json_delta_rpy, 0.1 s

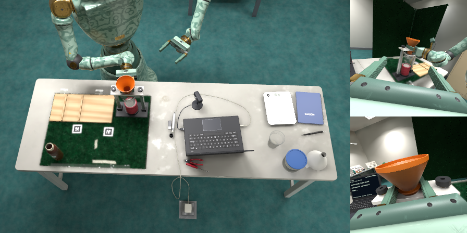R 509 -100 253, 93 -36 3, -36 -93 -1, 52. L 409 196 255, 37 -93 2, -93 -37 1, 110. Base. Camera 1413 -251 1801, -38 18 -91, 44 90 0

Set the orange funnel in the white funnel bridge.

{"right": {"position": {"x": 0.5, "y": 0.0, "z": 0.3}, "grip": 0.38}}
